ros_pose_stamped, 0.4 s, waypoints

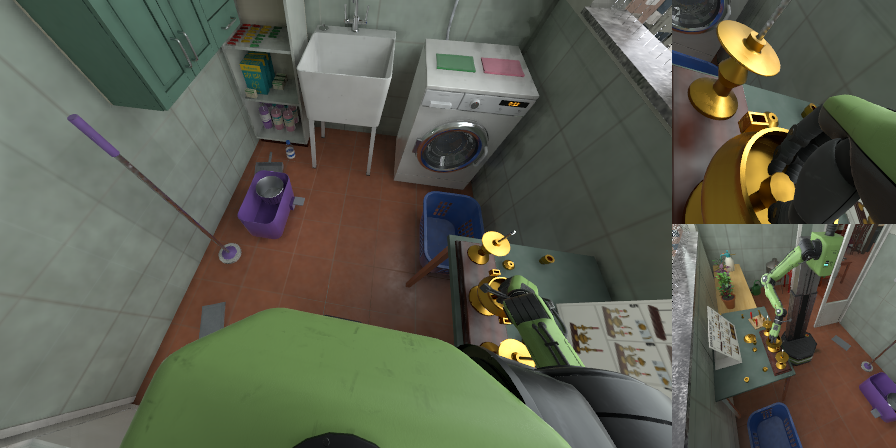R 347 -470 170, -1 -13 -99, 79 -61 7, 20, tips 10 26 124, 25 60 125, 6 63 125, -10 40 62. Base. Camera 115 12 886, 47 9 -88, 18 -98 0
pose: {position: {x: 0.3467, y: -0.4701, z: 0.1703}, orientation: {x: 0.896, y: 0.438, z: -0.035, w: 0.058}}
gripper: {position: 0.0205}
thumb: {thumb_x: 0.0101, thumb_y: 0.0259, thumb_z: 0.1238}
index: {index_x: 0.0249, index_y: 0.0602, index_z: 0.1252}
middle: {middle_x: 0.0064, middle_y: 0.0625, middle_z: 0.1245}
ring: {ring_x: -0.0101, ring_y: 0.0405, ring_z: 0.0625}
base: {forward: 0.0000, left: 0.0000, turn_left: 0.000}

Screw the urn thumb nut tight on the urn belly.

pose: {position: {x: 0.3459, y: -0.4706, z: 0.1709}, orientation: {x: 0.924, y: 0.379, z: -0.017, w: 0.042}}
gripper: {position: 0.0010}
thumb: {thumb_x: 0.0226, thumb_y: 0.0692, thumb_z: 0.1037}
index: {index_x: 0.0201, index_y: 0.0386, index_z: 0.1157}
middle: {middle_x: 0.0050, middle_y: 0.0423, middle_z: 0.1151}
ring: {ring_x: -0.0101, ring_y: 0.0410, ring_z: 0.0582}
base: {forward: -0.0001, left: 0.0000, turn_left: 0.001}
